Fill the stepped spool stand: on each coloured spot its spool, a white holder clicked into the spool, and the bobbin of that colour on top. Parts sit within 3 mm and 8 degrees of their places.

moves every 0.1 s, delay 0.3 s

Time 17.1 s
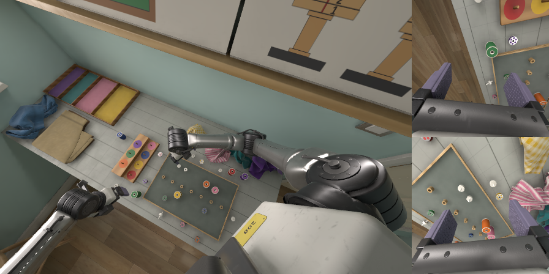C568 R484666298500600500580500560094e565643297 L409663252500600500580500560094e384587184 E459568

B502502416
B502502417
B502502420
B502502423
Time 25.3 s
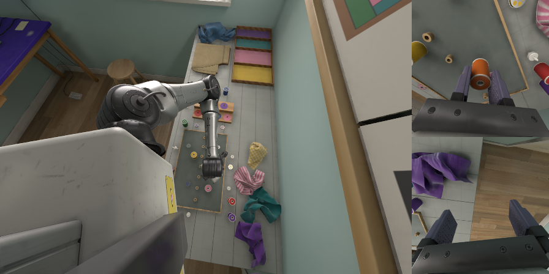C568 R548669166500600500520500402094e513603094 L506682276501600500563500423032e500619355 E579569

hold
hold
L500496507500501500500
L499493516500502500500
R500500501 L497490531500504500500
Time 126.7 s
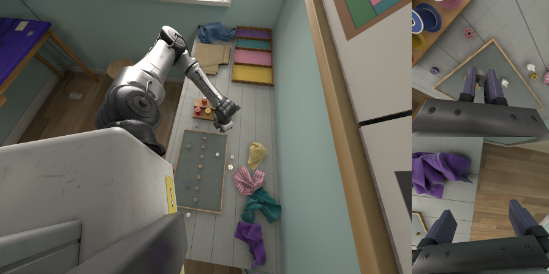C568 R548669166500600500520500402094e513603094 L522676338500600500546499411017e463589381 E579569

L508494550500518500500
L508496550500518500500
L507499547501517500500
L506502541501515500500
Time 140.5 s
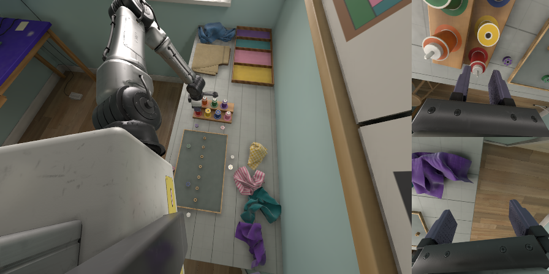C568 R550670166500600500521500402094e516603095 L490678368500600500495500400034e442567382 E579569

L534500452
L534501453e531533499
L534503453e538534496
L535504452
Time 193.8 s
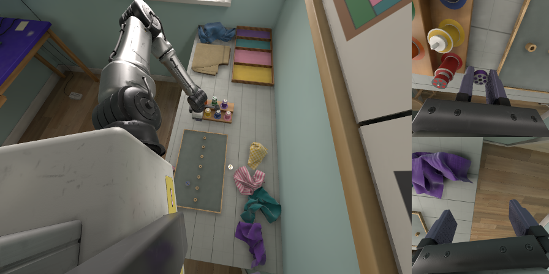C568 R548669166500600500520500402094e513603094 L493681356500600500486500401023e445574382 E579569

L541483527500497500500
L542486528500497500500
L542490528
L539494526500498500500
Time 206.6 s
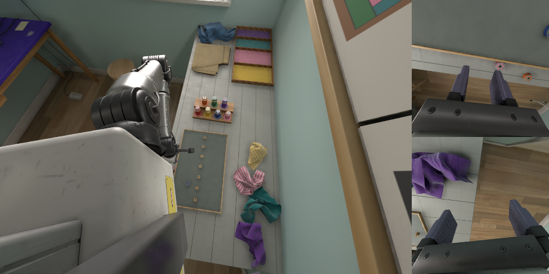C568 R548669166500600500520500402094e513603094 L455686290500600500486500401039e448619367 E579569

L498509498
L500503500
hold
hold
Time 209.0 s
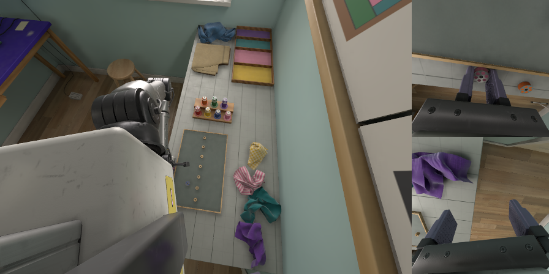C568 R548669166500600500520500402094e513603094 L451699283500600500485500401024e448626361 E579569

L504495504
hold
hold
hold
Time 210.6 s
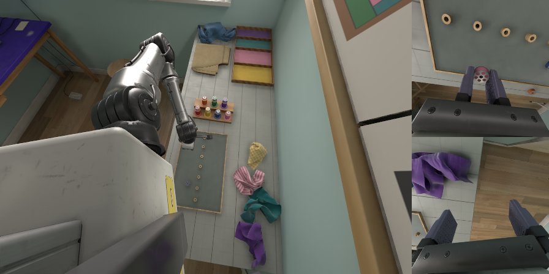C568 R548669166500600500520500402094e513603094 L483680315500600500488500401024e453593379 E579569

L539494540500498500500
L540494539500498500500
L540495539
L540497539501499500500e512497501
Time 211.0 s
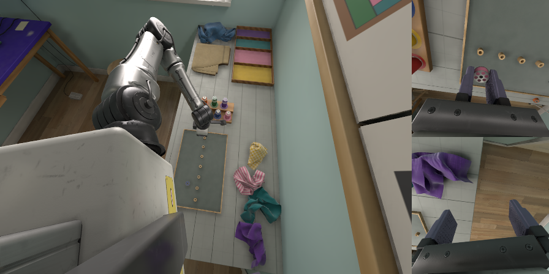C568 R548669166500600500520500402094e513603094 L500677331500600500490500400024e454585381 E579569

L540498539501498499500
L540498539
L537500537500499500500
L534503534
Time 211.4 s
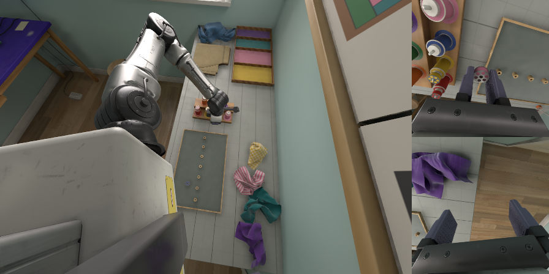C568 R548669166500600500520500402094e513603094 L519675350500600500493500400024e458584382 E579569

L524505524
L514506514
L505505506
hold
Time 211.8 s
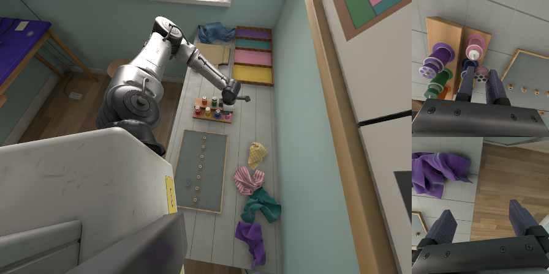C568 R548669166500600500520500402094e513603094 L531676362500600500494500400024e464587381 E579569

hold
hold
L500504499
L499508499
L499510499
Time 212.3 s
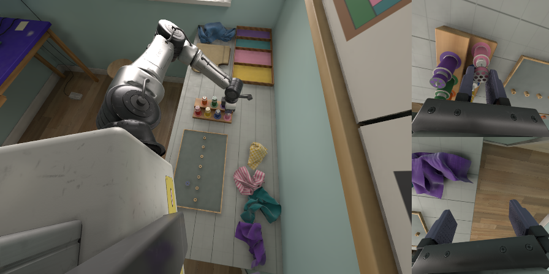C568 R548669166500600500520500402094e513603094 L532678363500600500494500400024e465588381 E579569

L500510500500500500515
L500510500
L500509500
L500506500
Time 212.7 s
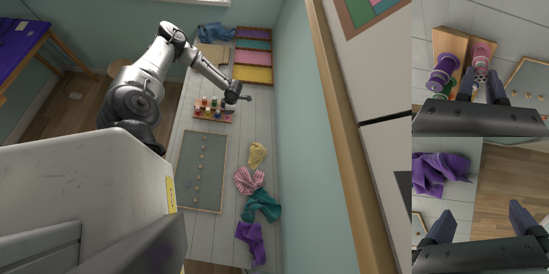C568 R548669166500600500520500402094e513603094 L532681363500600500494500400024e466590380 E579569

L500502500
hold
hold
hold
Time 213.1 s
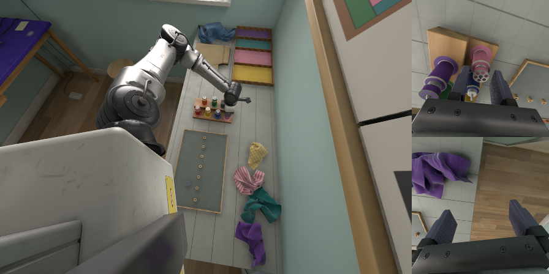C568 R548669166500600500520500402094e513603094 L532684363500600500494500400039e467592380 E579569

hold
L500492500
L499484498
L493482487
L484486473
L477492459
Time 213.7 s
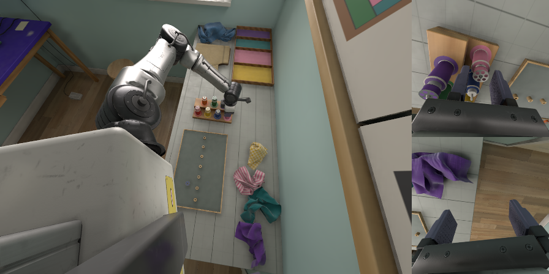C568 R548669166500600500520500402094e513603094 L532682363500600500494500400039e466590380 E579569

L473496453
L472499450
L471500449
L471501449
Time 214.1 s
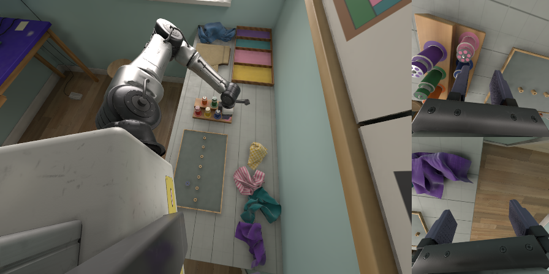C568 R548669166500600500520500402094e513603094 L525676350500600500494500400039e462588381 E579569

L472502449e507514496
L472503450
L472503450
L471504449
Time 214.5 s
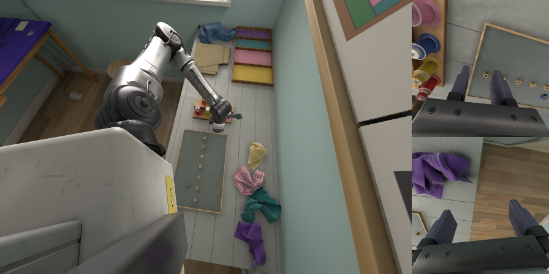C568 R548669166500600500520500402094e513603094 L511677326500600500494500400039e462593380 E579569

L471504449
L472505449
L471507450
L472508450
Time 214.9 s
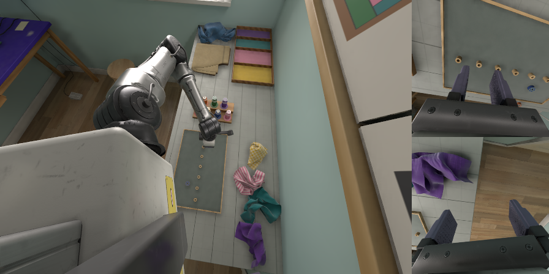C568 R548669166500600500520500402094e513603094 L501678308500600500494500400039e466605375 E579569

L472509450e509545467
L472511450e507545463
L473514452e502543460
L474518455e497538460
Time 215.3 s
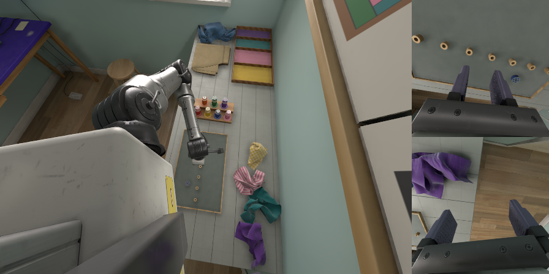C568 R548669166500600500520500402094e513603094 L487681284500600500494500400039e470624363 E579569

L478520461e495531464
L486520474e496520476
L493516488
L497509497
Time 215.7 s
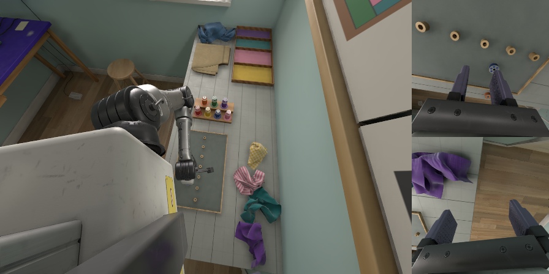C568 R548669166500600500520500402094e513603094 L478687267500600500494500400039e470640346 E579569

hold
hold
hold
hold
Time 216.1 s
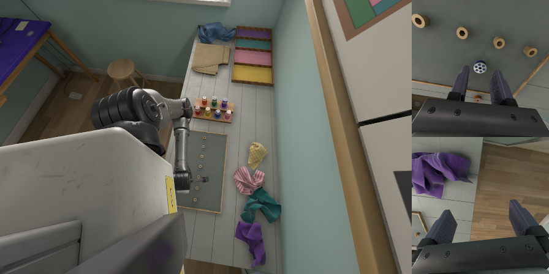C568 R548669166500600500520500402094e513603094 L474693261500600500494500400039e469643343 E579569

hold
L501506501
L501513501
L501516501
L500514500500500500477
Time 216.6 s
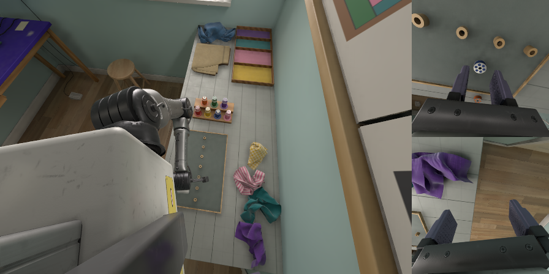C568 R548669166500600500520500402094e513603094 L475694262500600500494500400039e469643343 E579569

L500511500
L500508500
L500504500
hold
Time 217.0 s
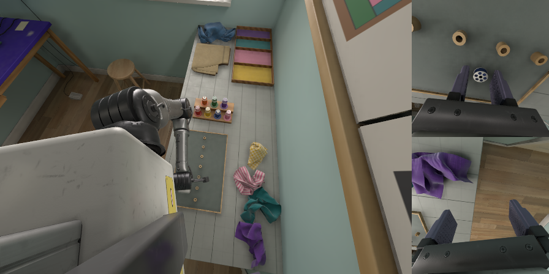C568 R548669166500600500520500402094e513603094 L475700262500600500494500400037e468643342 E579569

hold
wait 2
L500494500500500500490
L500486501
L502478506
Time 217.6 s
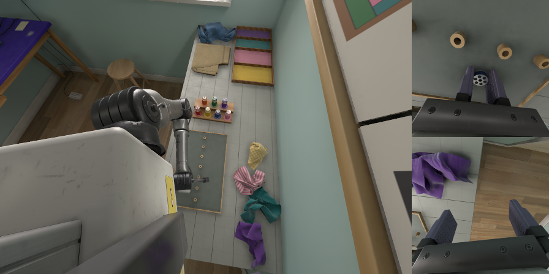C568 R548669166500600500520500402094e513603094 L475701262500600500494500400024e468643342 E579569

L505475511e505490513
L506480513e506490513
L505488511
L502495505
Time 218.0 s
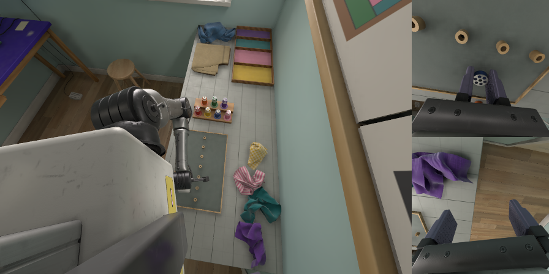C568 R548669166500600500520500402094e513603094 L475694263500600500494500400023e469641345 E579569

hold
hold
hold
L502495506
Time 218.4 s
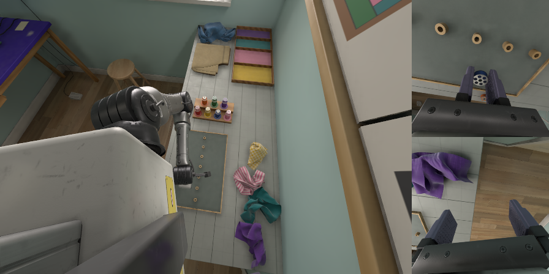C568 R548669166500600500520500402094e513603094 L477689267500600500494500400023e469639348 E579569

L505490513
L511487527
L516486539
L520486547
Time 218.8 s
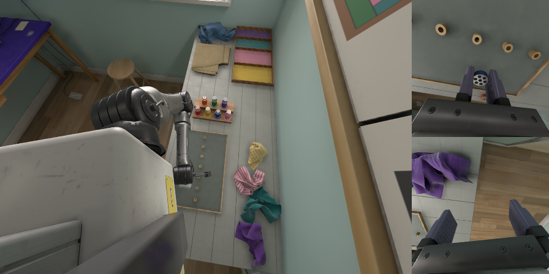C568 R548669166500600500520500402094e513603094 L478687269500600500494500400023e469637351 E579569

L521488550e495452539
L521491550e493450535
L521491550
L521492551
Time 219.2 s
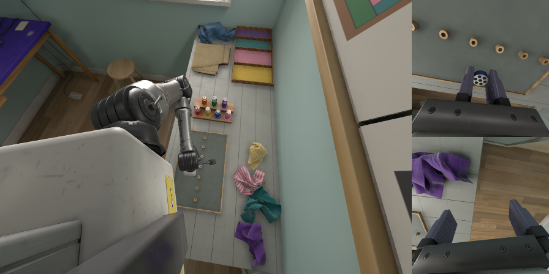C568 R548669166500600500520500402094e513603094 L485682285500600500494500400023e468620366 E579569

L521493551
L521494550
L521494550
L521494551
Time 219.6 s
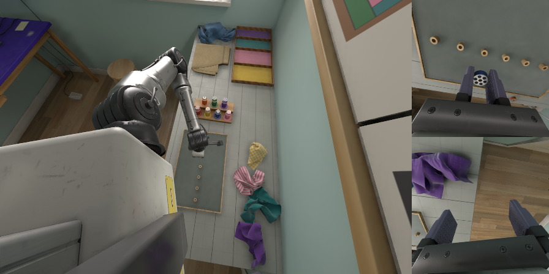C568 R550670166500600500521500402094e516603095 L495679307500600500494500400023e463600377 E579569

L522495551
L521496550
L521497550
L521498551
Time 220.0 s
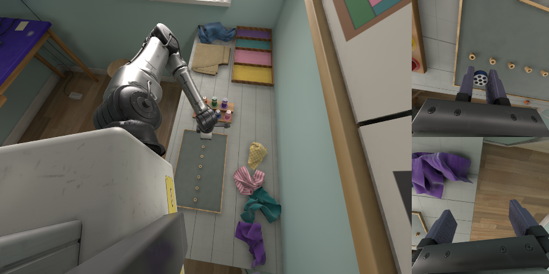C568 R550670166500600500521500402094e516603095 L505676331500600500494500400023e457587381 E579569

L521499551
L520500548
L518502542
L513506529
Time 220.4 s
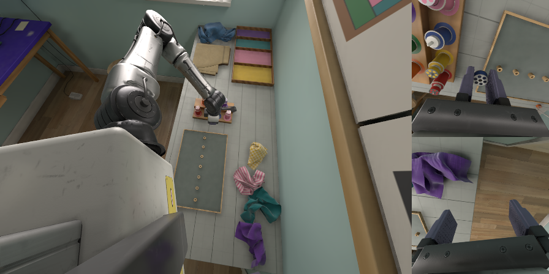C568 R550670166500600500521500402094e516603095 L514675352500600500494500400023e454581382 E579569

L508507517
L503505508
hold
hold
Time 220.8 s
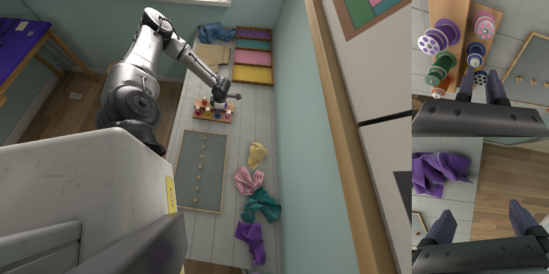C568 R550670166500600500521500402094e516603095 L519677366500600500494500400023e456582382 E579569

hold
hold
L499504499
L499508499
L500510499
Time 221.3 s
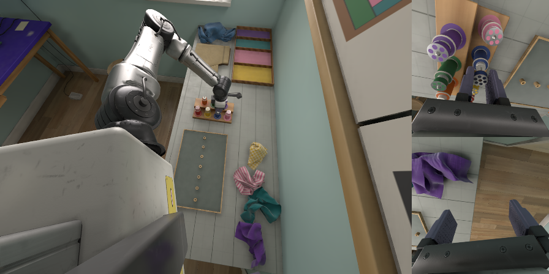C568 R550670166500600500521500402094e516603095 L519678366500600500494500400023e456582382 E579569

L500509500500500500515
L500509500
L500509500
L500506500
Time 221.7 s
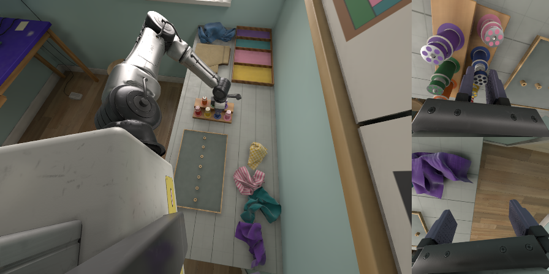C568 R550670166500600500521500402094e516603095 L519681366500600500494500400023e457584382 E579569

L500502500
hold
hold
hold
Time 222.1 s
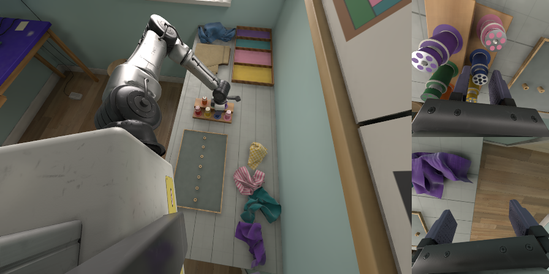C568 R550670166500600500521500402094e516603095 L519684366500600500494500400038e458585381 E579569

hold
L500492500
L499485498
L492483490
L484487478
L475492466
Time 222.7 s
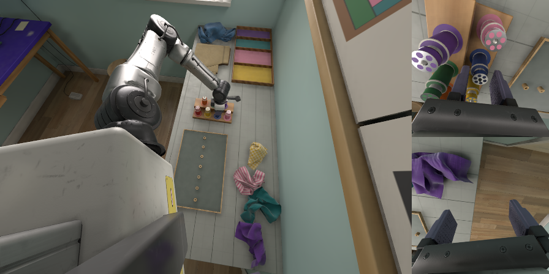C568 R550670166500600500521500402094e516603095 L519682366500600500495500400038e457584382 E579569

L470496458
L468499455
L469500455
L468502455
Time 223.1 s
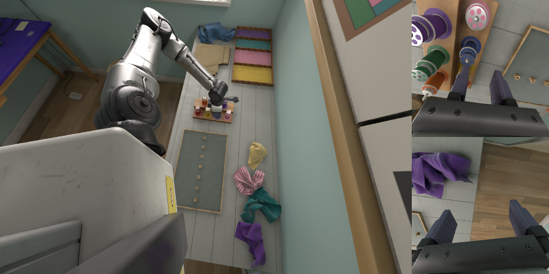C568 R550670166500600500521500402094e516603095 L512677355500600500494500400038e452580382 E579569

L468505455
L469512456e507519497
L471518458e510525496
L472520459
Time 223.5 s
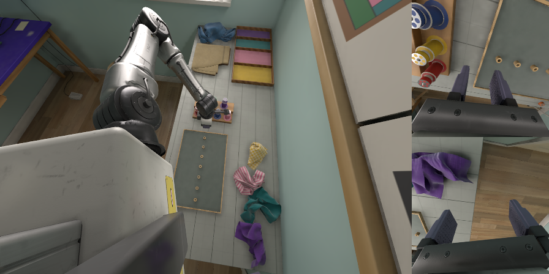C568 R550670166500600500521500402094e516603095 L498677336500600501495501400038e451583381 E579569

L470521458
L470519458
L470517457
L469514457
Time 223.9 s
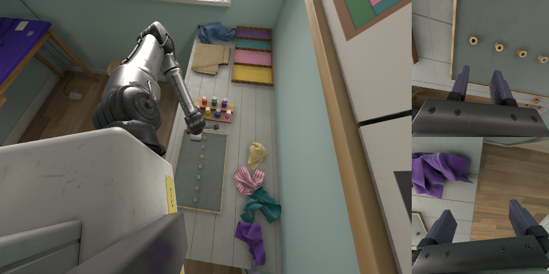C568 R548669166500600500520500402094e513603094 L485684318500600500494500400038e455595379 E579569

L469511456
L468507456
L468504455e497540474
L468500455e496539471
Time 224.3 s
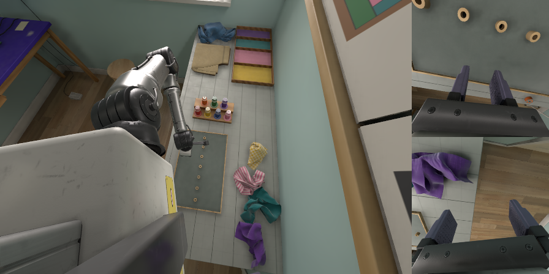C568 R548669166500600500520500402094e513603094 L472691300500600500494500400038e455613371 E579569

L469497455
L469494455
L469493457
L472499461
